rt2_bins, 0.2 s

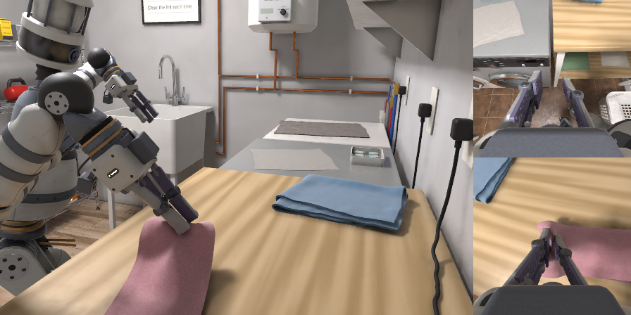R 189 -627 84, 58 -20 -79, -49 -86 -15, 8. L 296 16 143, 47 -49 -73, -72 -70 0, 37. Camera 34 -1125 322, 43 86 -26, 89 -45 1

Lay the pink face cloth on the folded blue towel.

0 137 140 161 124 129 155 238 128 128 128 128 128 128 177
